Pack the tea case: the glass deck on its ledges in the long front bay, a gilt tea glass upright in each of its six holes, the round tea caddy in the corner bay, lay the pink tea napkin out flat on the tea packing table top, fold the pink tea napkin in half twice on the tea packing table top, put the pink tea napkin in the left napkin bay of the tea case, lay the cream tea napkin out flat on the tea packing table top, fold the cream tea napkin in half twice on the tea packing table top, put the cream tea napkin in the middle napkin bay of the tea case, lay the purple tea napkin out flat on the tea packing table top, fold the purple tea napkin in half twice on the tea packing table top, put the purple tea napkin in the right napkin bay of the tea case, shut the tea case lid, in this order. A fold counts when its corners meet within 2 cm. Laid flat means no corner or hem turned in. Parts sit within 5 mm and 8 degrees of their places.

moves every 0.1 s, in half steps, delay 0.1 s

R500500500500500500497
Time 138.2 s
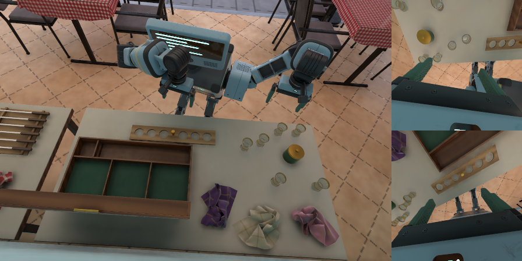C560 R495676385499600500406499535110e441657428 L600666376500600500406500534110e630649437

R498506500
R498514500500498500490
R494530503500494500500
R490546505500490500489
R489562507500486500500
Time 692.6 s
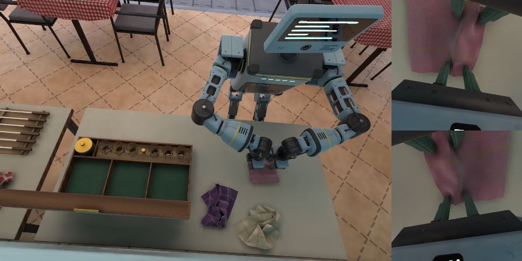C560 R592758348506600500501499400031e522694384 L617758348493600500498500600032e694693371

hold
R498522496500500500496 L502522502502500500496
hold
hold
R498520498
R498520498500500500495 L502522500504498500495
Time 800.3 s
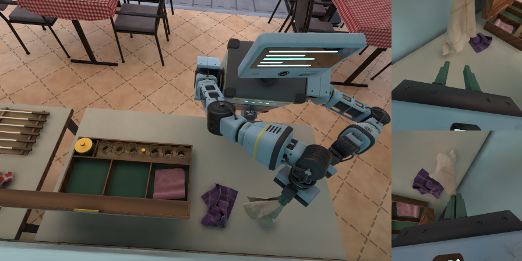C560 R584675284499596471562478425002e533650349 L628713313433557453448509585034e726696383

R506442505494500501500 L496502498500496518500
R506446505494500501500 L498502498499494516500
R504450506494500501500 L498502498499496514500
R500460504 L498502500499498512500
R500476504e511480513 L500500500499498508500
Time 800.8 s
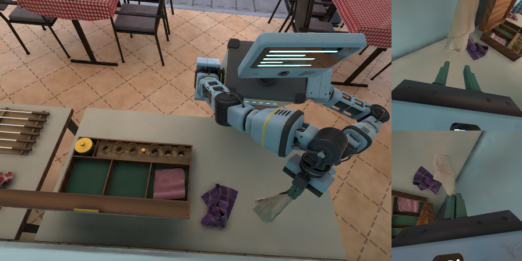C560 R586659286499594466562474426002e540642354 L627714313426545449443501582034e728696388

R500488502498500500500 L500500500500498504500
R500494500
hold
hold
hold
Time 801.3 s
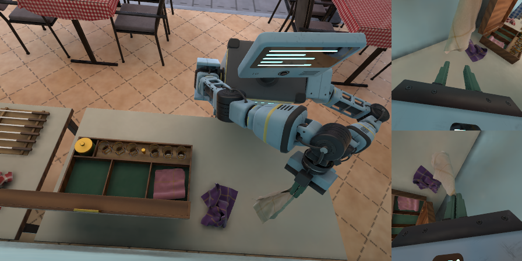C560 R586657286499594465562474427002e540640355 L627714313426544449443500582034e728696389

hold
hold
hold
hold
hold
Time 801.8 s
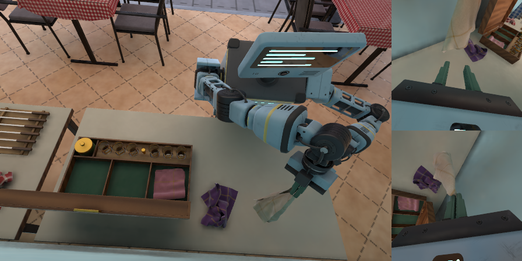C560 R586657286499594465562474427002e540640355 L627714313426544449443500582034e728696389

hold
hold
hold
hold
hold
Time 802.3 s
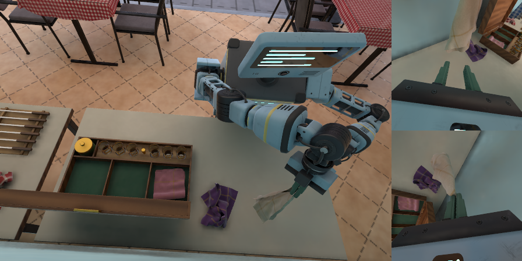C560 R586657286499594465562474426002e540640355 L627714313426544449443500582034e728696389

hold
hold
hold
hold
hold
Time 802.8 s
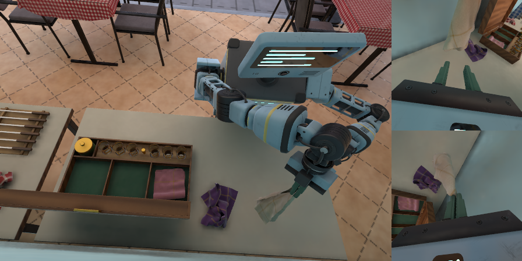C560 R586657286499594465562474426002e540640355 L627714313426544449443500582034e728696389

hold
hold
hold
hold
hold
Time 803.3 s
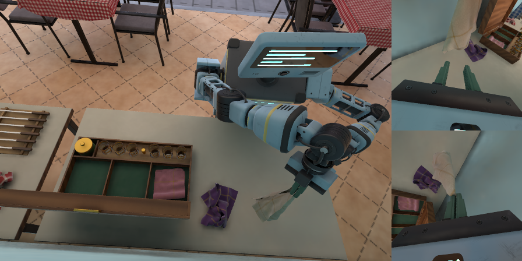C560 R586657286499594465562474426002e540640355 L627714313426544449443500582034e728696389

hold
hold
hold
hold
hold
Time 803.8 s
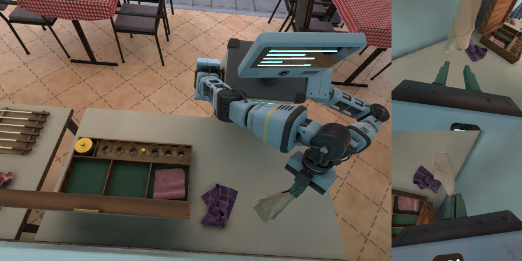C560 R586657286499594465562474426002e540640355 L627714313426544449443500582034e728696389

hold
hold
hold
hold
hold
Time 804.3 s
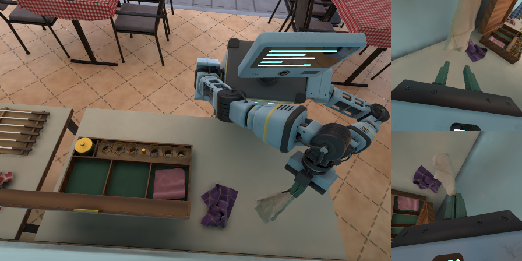C560 R586657286499594465562474426002e540640355 L627714313426544449443500582034e728696389

hold
hold
hold
hold
hold
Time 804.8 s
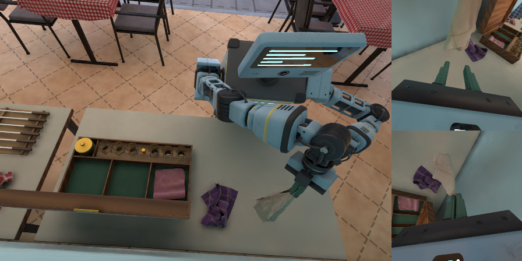C560 R586657286499594465562474426002e540640355 L627714313426544449443500582034e728696389

hold
hold
hold
hold
hold
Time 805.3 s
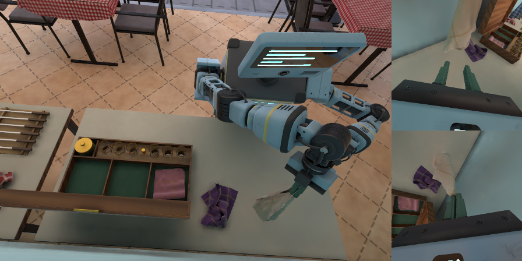C560 R586657286499594465562474426002e540640355 L627714313426544449443500582034e728696389

hold
hold
hold
hold
hold
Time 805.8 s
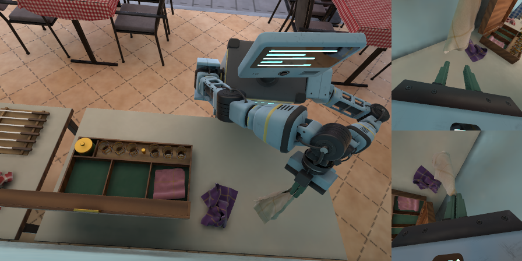C560 R586657286499594465562474426002e540640355 L627714313426544449443500582034e728696389

hold
hold
hold
hold
hold
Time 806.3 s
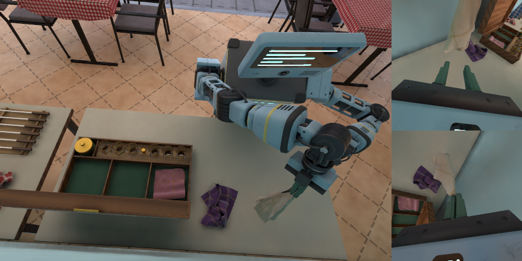C560 R586657286499594465562474426002e540640355 L627714313426544449443500582034e728696389

hold
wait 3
R502500500500504498500 L500502498
R502500500500506496500 L500502498500498500500
R502500500499512494500 L498500498
R500500500499518494500 L496500498500498500500
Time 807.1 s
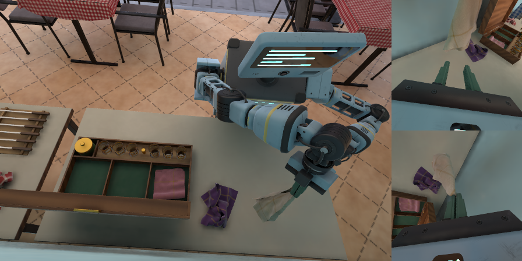C560 R586657286499594465559472424002e540640355 L627714313427544448442500582034e728696388

R500500500499522492500 L496500498498496500500
R500500500499526490500 L496500498498494502500
R500500500499528490500 L494500499500494502500
R500498500499526490500 L494502499500496500500
R502500500499526490500 L496502498500496500500
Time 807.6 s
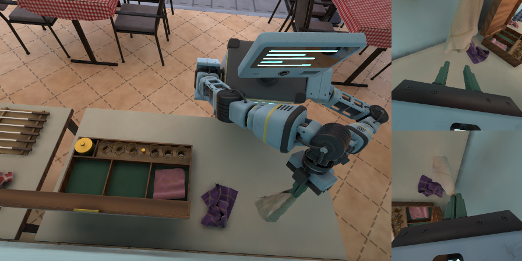C560 R586657286499594465540468414002e540640355 L625714313428543445439500579034e727698387

R500500500499528490500 L496500496500496500500
R500500500499528490500 L496500496498496500500
R500498498499526490500 L496500498498494500500
R502500500499526490500 L496500498500494502500
R502500500499526492500 L496498498500496502500
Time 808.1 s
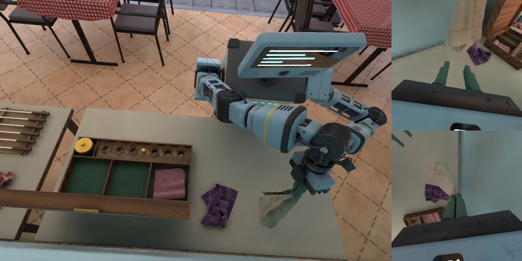C560 R586657286499594465511465407002e540640355 L624714312431542441435500576034e726700386

R500498500501526492500 L496500498500496500500
R500498500501526490500 L496502498500494500500
R500500500499528490500 L496502496
R500500500499528490500e496494504 L496500496498496500500
R502500500499526490500 L496500496498494500500
